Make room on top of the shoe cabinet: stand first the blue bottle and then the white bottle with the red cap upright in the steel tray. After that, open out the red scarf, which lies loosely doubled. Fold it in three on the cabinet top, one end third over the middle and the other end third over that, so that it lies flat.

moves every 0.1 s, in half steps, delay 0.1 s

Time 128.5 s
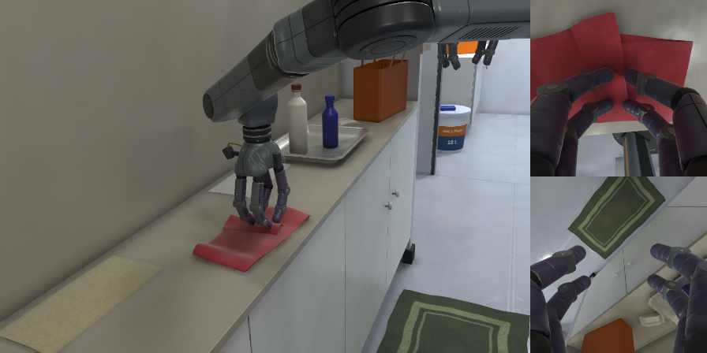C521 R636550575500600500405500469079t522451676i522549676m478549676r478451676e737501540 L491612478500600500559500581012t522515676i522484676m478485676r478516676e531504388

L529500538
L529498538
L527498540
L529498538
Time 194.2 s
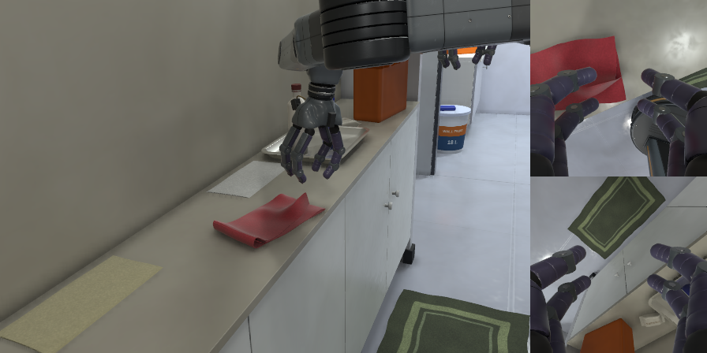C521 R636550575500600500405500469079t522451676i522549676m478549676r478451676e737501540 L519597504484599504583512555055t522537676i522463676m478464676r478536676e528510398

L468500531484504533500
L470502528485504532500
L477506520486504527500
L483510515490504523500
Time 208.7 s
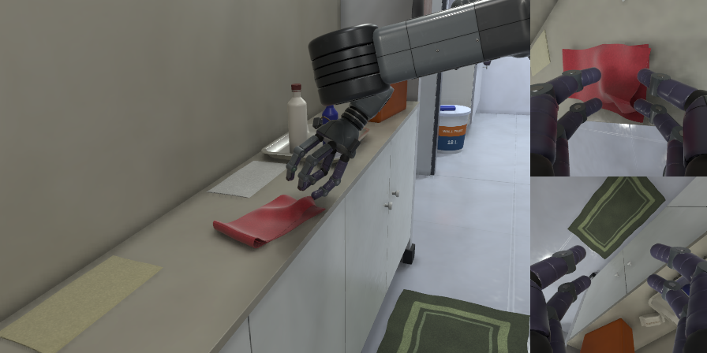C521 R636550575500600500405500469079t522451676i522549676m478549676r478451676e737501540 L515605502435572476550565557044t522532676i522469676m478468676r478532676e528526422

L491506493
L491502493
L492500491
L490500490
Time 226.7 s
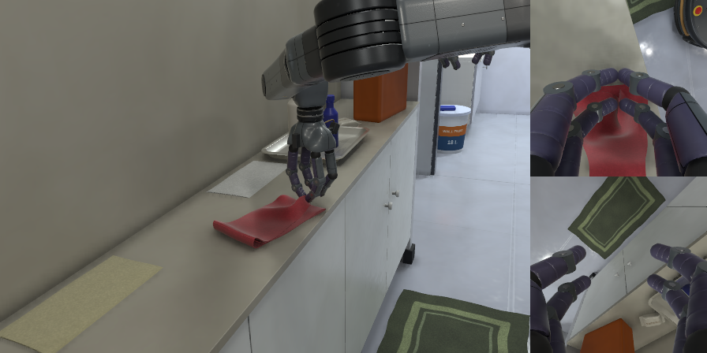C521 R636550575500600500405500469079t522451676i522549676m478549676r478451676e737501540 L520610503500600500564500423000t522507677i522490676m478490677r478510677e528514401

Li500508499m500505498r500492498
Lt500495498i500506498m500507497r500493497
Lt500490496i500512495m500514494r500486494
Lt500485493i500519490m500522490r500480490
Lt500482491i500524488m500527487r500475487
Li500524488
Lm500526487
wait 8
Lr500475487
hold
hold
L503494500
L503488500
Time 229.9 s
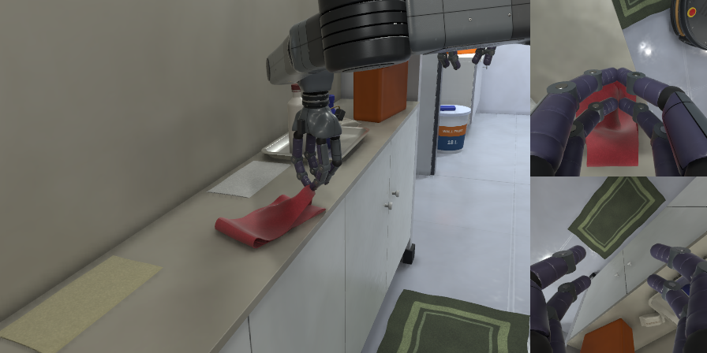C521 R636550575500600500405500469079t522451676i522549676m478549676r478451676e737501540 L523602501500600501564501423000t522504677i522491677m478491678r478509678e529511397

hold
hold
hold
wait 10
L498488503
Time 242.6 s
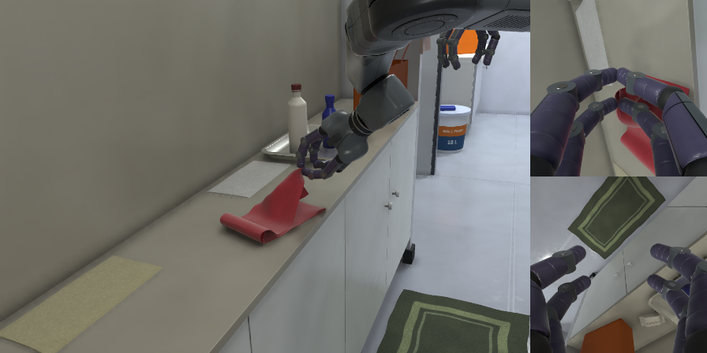C521 R636550575500600500405500469079t522451676i522549676m478549676r478451676e737501540 L520593504448564556543577453000t522504677i522491677m478491678r478509678e537499376

L500498500507498495500
L498496499509496489500
L497496498512496484500
L497496498515496481500
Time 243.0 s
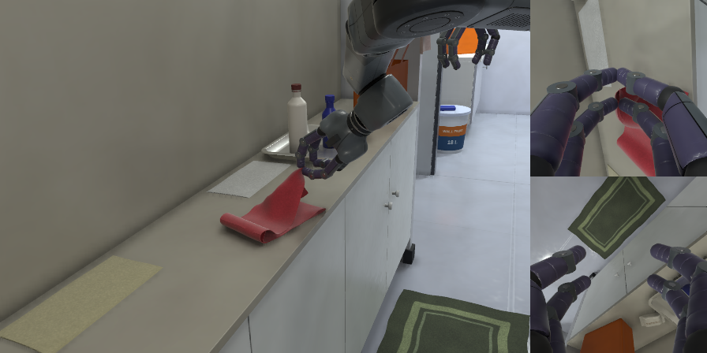C521 R636550575500600500405500469079t522451676i522549676m478549676r478451676e737501540 L520593504451564559549576458000t522504677i522491677m478491678r478509678e538498374

L497494498517496478500e517496475
L495494496520494475500
L496494499520494475500
L496494499519496476500
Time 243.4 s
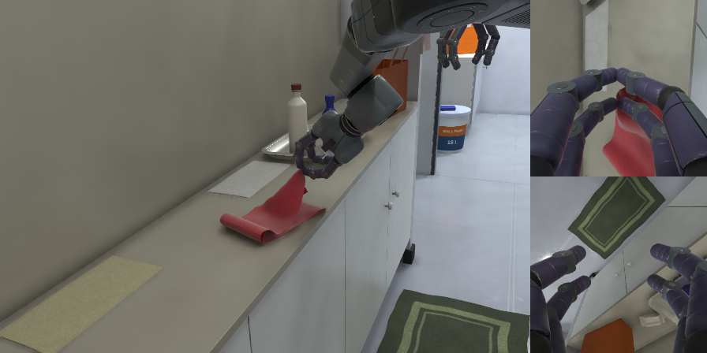C521 R636550575500600500405500469079t522451676i522549676m478549676r478451676e737501540 L519592504459564565563571470000t522504677i522491677m478491678r478509678e542496369

L496494499519496476500
L497496498516496480500
L497498498512496484500
L498498499509498489500
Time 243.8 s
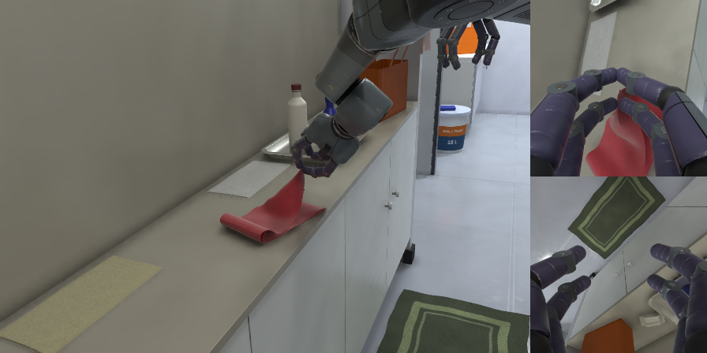C521 R636550575500600500405500469079t522451676i522549676m478549676r478451676e737501540 L519591504467561572575563481000t522504677i522491677m478491678r478509678e544495366

L498498499506498492500
hold
hold
hold
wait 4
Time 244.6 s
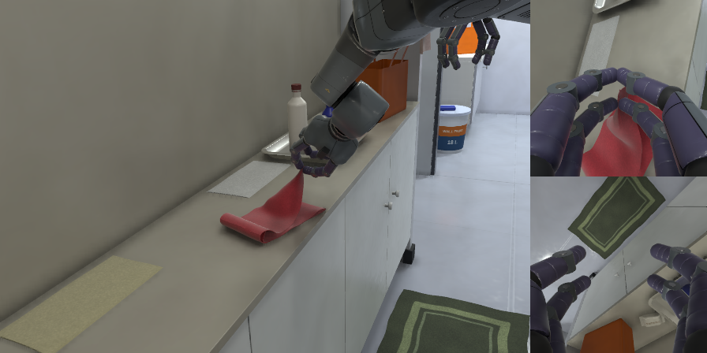C521 R636550575500600500405500469079t522451676i522549676m478549676r478451676e737501540 L518590504468560574578560485000t522504677i522491677m478491678r478509678e545494365

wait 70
L496488492504500501500
L488476483508500499500
L481462472512500497500
L475452464515500497500
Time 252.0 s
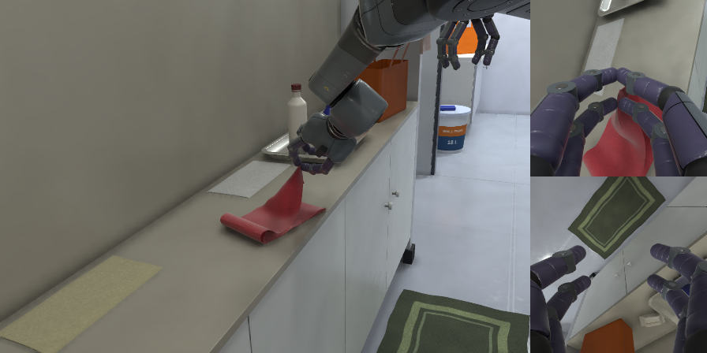C521 R636550575500600500405500469079t522451676i522549676m478549676r478451676e737501540 L517587502469557576579560487000t522504677i522491677m478491678r478509678e547493363

L471444459518500496500
L468444457521500496500
L465444457521500496500
L462446455521500496500
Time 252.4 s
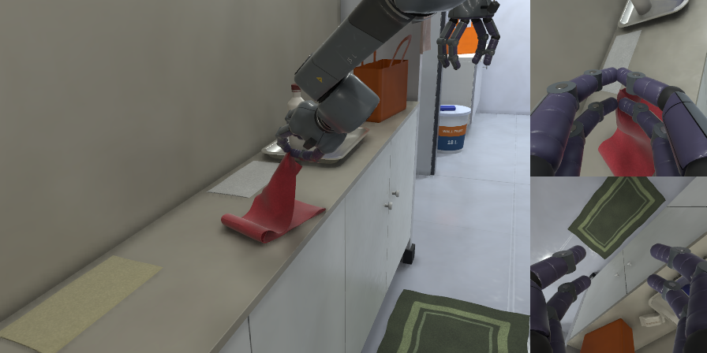C521 R636550575500600500405500469079t522451676i522549676m478549676r478451676e737501540 L510574493470546583580559496000t522504677i522491677m478491678r478509678e557484356

L459448452519498495500
L459452452518496494500
L455456451516494492500
L453460450517492491500
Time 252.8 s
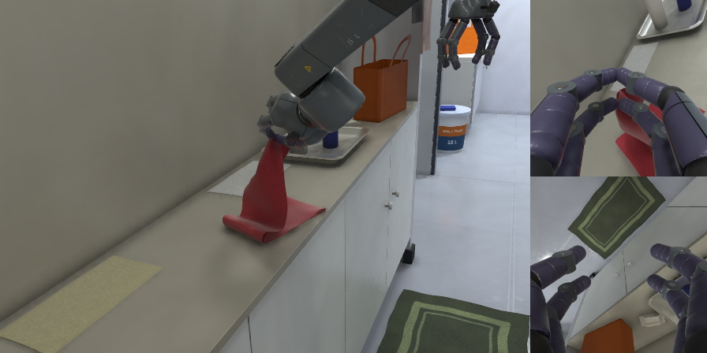C521 R636550575500600500405500469079t522451676i522549676m478549676r478451676e737501540 L501563483470536588583556506000t522504677i522491677m478491678r478509678e565476352

L451462449519492492500
L451466449518494494500
L455474451516494492500
L458482454513494493500
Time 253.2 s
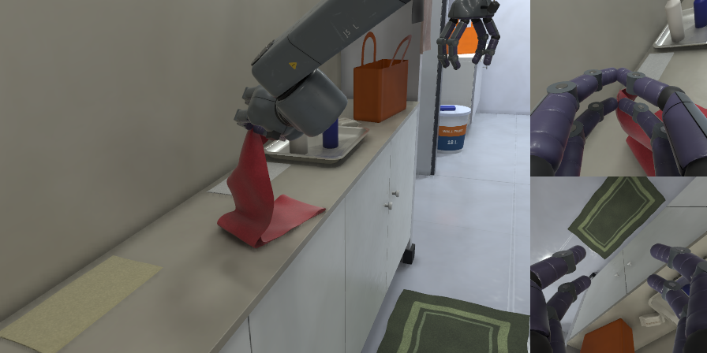C521 R636550575500600500405500469079t522451676i522549676m478549676r478451676e737501540 L490554471467526590586549517000t522504677i522491677m478491678r478509678e570473350

L460490458511494493500
L458496459511496493500
L460498460511496493500
L461500462511496493500
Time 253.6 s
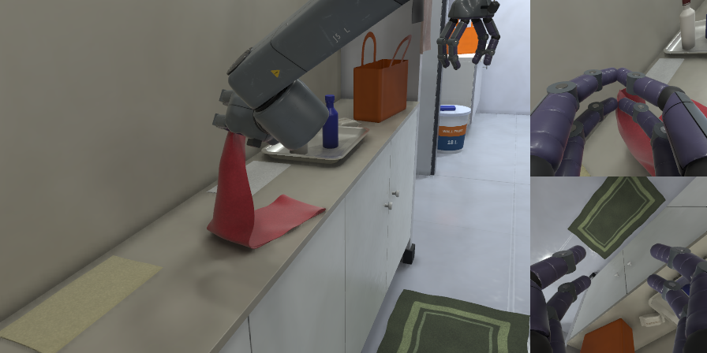C521 R636550575500600500405500469079t522451676i522549676m478549676r478451676e737501540 L481552462465521591588542524000t522504677i522491677m478491678r478509678e571473350

L468500467508496496500e495518493
L477502477505498497500
L489500488
hold
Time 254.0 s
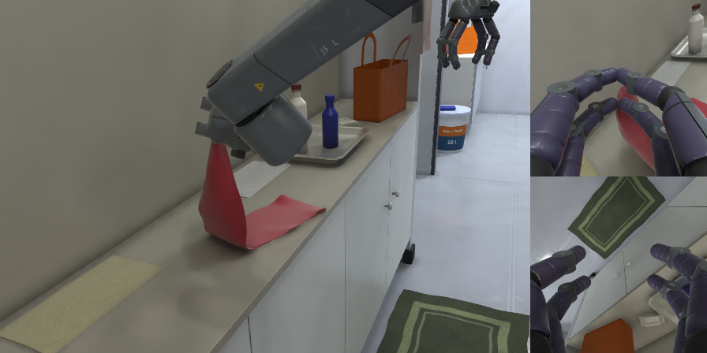C521 R636550575500600500405500469079t522451676i522549676m478549676r478451676e737501540 L475552456464517592589537528000t522504677i522491677m478491678r478509678e569475350

hold
hold
hold
hold
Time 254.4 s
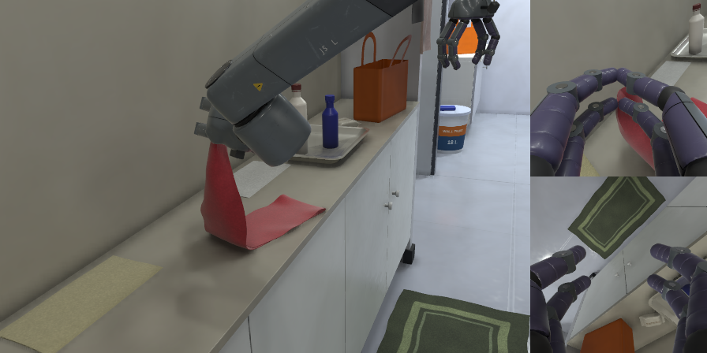C521 R636550575500600500405500469079t522451676i522549676m478549676r478451676e737501540 L475552456464517592589537528000t522504677i522491677m478491678r478509678e569475350

hold
hold
hold
hold
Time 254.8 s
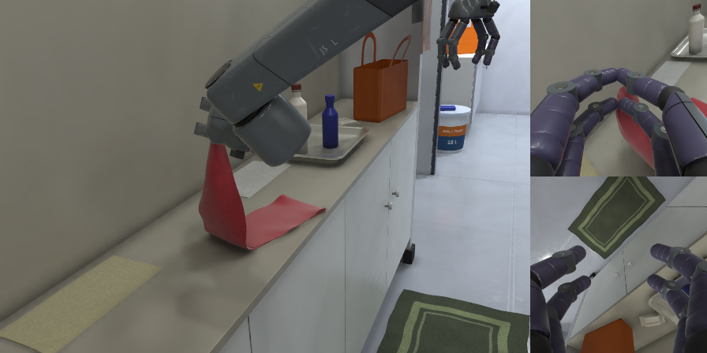C521 R636550575500600500405500469079t522451676i522549676m478549676r478451676e737501540 L475552456464517592588537528000t522504677i522491677m478491678r478509678e569475350

hold
hold
hold
hold
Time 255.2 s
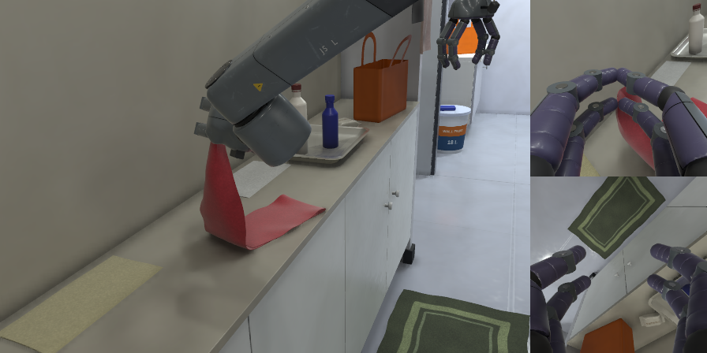C521 R636550575500600500405500469079t522451676i522549676m478549676r478451676e737501540 L475552456464517592588537528000t522504677i522491677m478491678r478509678e569475350

hold
hold
hold
hold
hold
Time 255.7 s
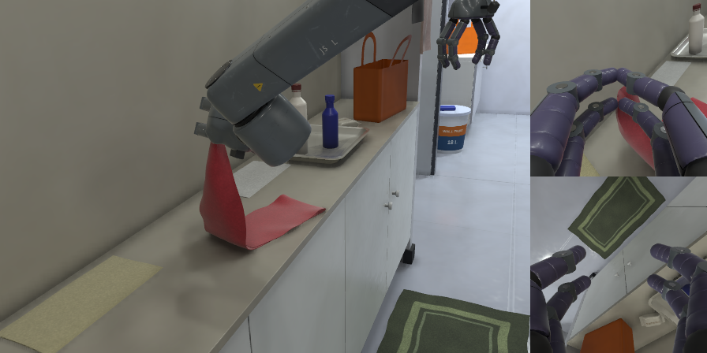C521 R636550575500600500405500469079t522451676i522549676m478549676r478451676e737501540 L475552456464517592588537528000t522504677i522491677m478491678r478509678e569475350

hold
hold
hold
hold
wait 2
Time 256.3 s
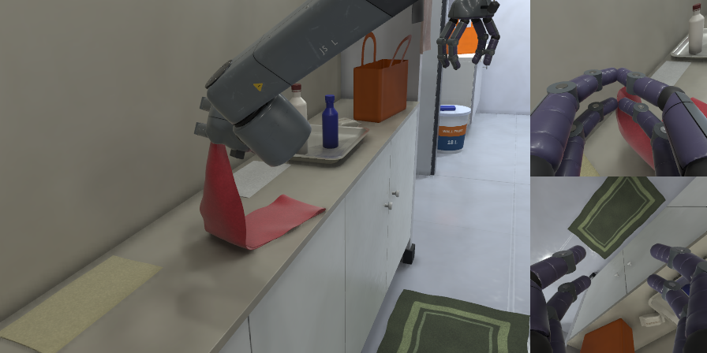C521 R636550575500600500405500469079t522451676i522549676m478549676r478451676e737501540 L475552456464517592588537528000t522504677i522491677m478491678r478509678e569475350

hold
hold
hold
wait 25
L511504509499500502500
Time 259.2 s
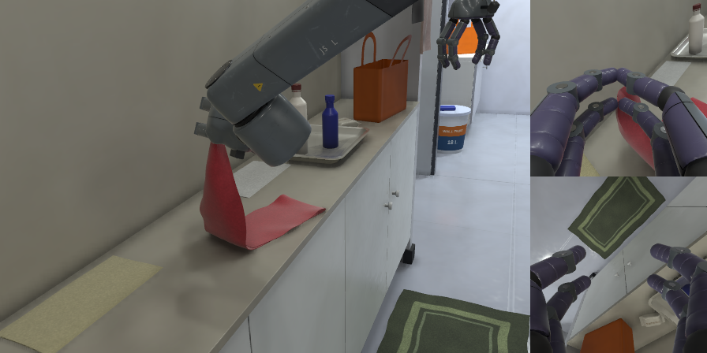C521 R636550575500600500405500469079t522451676i522549676m478549676r478451676e737501540 L475552456464517592588537528000t522504677i522491677m478491678r478509678e569475350

L521508519495502503500
L532510530491506505500
L540514540487508507500
L545520543487508507500
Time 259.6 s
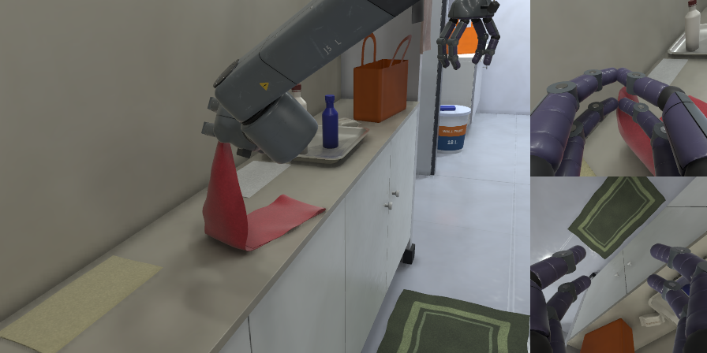C521 R636550575500600500405500469079t522451676i522549676m478549676r478451676e737501540 L479554459465520592588541525000t522504677i522491677m478491678r478509678e569475350

L543524542487508507500
L542528541484508508500
L540532540484508508500
L537534540484508508500
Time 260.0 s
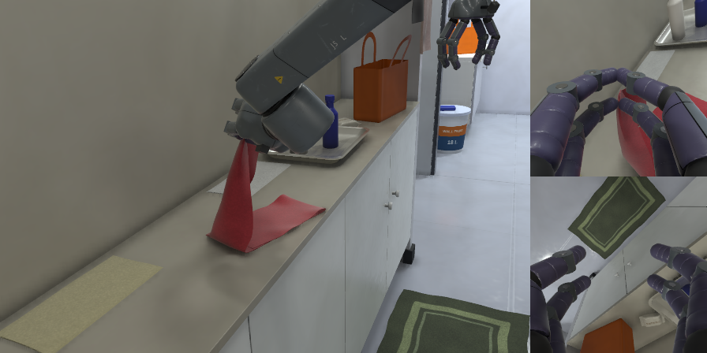C521 R636550575500600500405500469079t522451676i522549676m478549676r478451676e737501540 L488560469469528591587548515000t522504677i522491677m478491678r478509678e568473352

L536536539484508508500e482502514
L535538536484508508500e480506512
L534536535485508506500e479506514
L531536535486506504500e476506517
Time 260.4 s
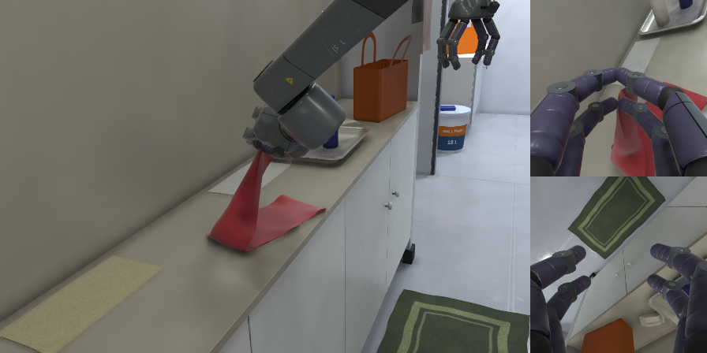C521 R636550575500600500405500469079t522451676i522549676m478549676r478451676e737501540 L497568477473537589584554503000t522504677i522491677m478491678r478509678e564474354

L532536533486504504500e478512515
L531536532486504504500e478516511
L529534531488504506500e477516513
L528532530488504506500e477516513
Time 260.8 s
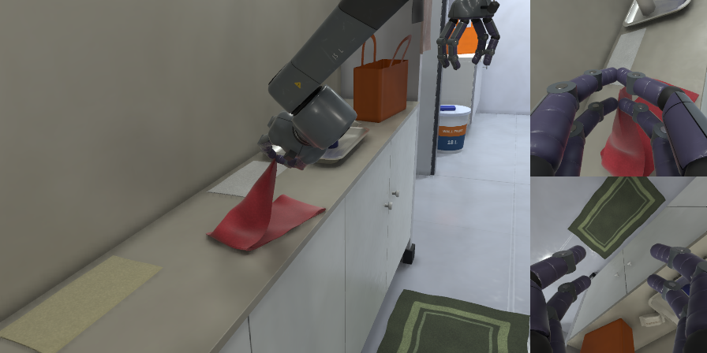C521 R636550575500600500405500469079t522451676i522549676m478549676r478451676e737501540 L503577484475545586582557494000t522504677i522491677m478491678r478509678e559477357

L526528526488502506500e480518512
L524524524489502507500
L524526521489502507500
L521524522489502507500
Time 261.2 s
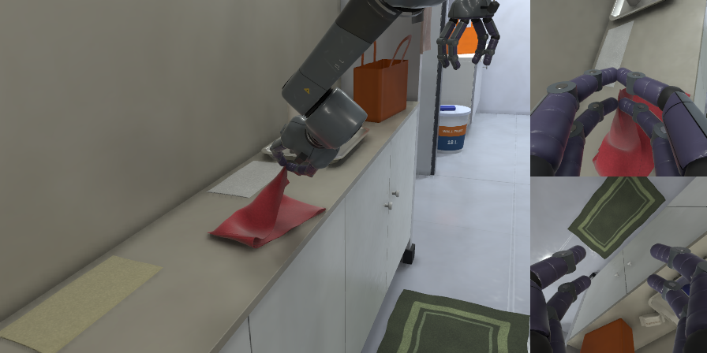C521 R636550575500600500405500469079t522451676i522549676m478549676r478451676e737501540 L508583490474550583579560488000t522504677i522491677m478491678r478509678e554481360

L521522522491502505500
L519520518491502505500
L516516515493500505500
L508510509
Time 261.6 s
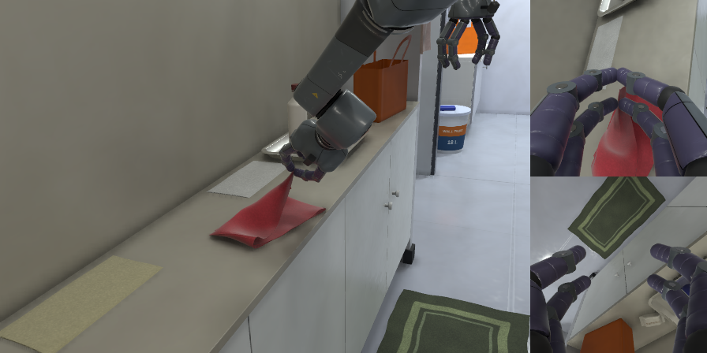C521 R636550575500600500405500469079t522451676i522549676m478549676r478451676e737501540 L513589495473555579576563482000t522504677i522491677m478491678r478509678e550486361

L505502504499500502500
hold
hold
hold
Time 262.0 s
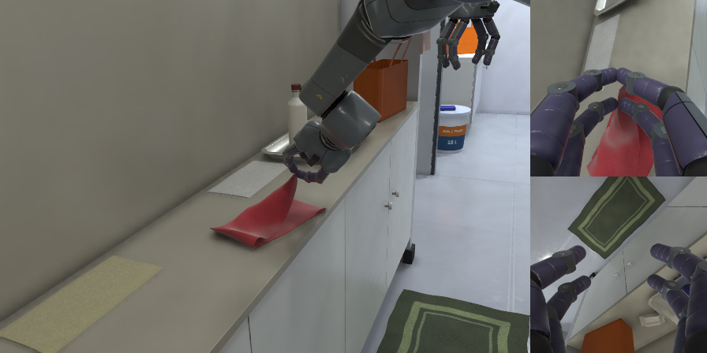C521 R636550575500600500405500469079t522451676i522549676m478549676r478451676e737501540 L515590496472556578575564481000t522504677i522491677m478491678r478509678e550489361

hold
hold
hold
hold
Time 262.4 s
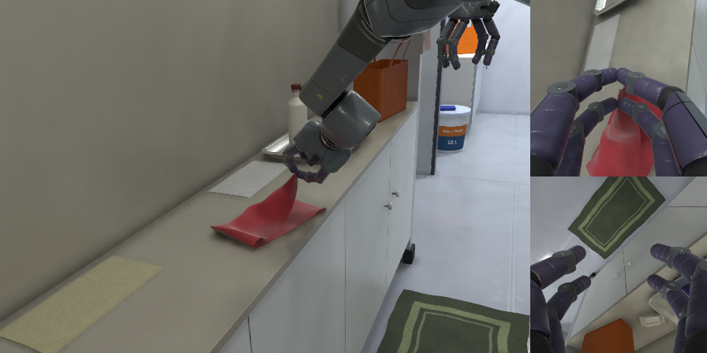C521 R636550575500600500405500469079t522451676i522549676m478549676r478451676e737501540 L515590496472556578575564481000t522504677i522491677m478491678r478509678e550488361

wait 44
L506502499500498503500
L512504502501498506500
L518502504501496508500
L519504505500494510500
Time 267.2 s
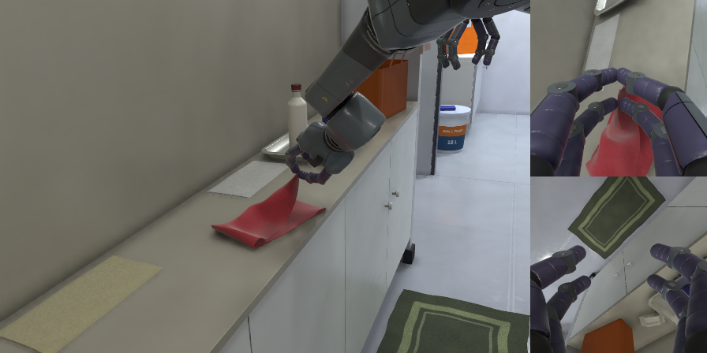C521 R636550575500600500405500469079t522451676i522549676m478549676r478451676e737501540 L516590496470555578573566482000t522504677i522491677m478491678r478509678e551492359

L523504506501496511500e517564472
L522504507501496511500e518566474
L518502506501496508500e515556481
L513502503501496506500
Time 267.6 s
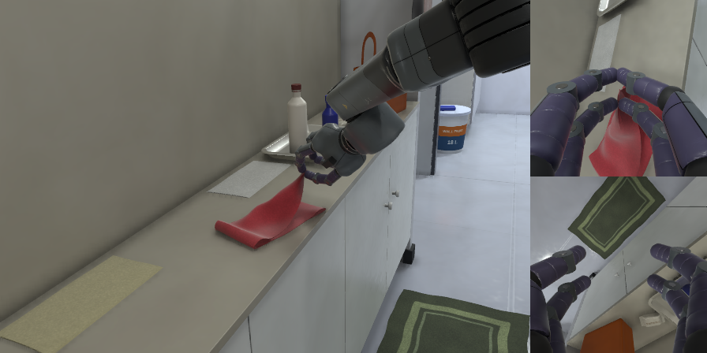C521 R636550575500600500405500469079t522451676i522549676m478549676r478451676e737501540 L520591498463552577568572485000t522504677i522491677m478491678r478509678e554505353

L509502502500498503500
hold
hold
hold
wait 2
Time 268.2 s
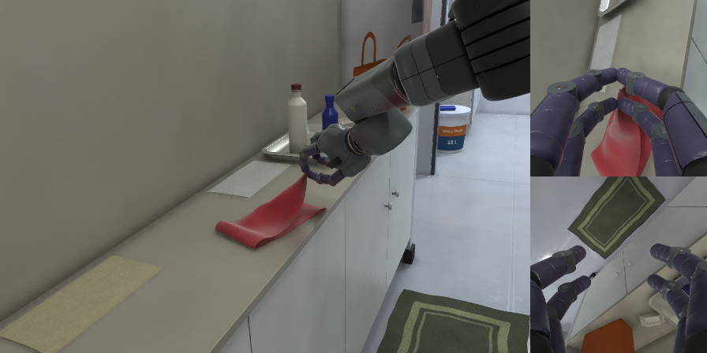C521 R636550575500600500405500469079t522451676i522549676m478549676r478451676e737501540 L522592498461551577567573486000t522504677i522491677m478491678r478509678e555510352

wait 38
L494500508
L485502516499500502500e488516511
L480502522e486524517
L480504522499500502500
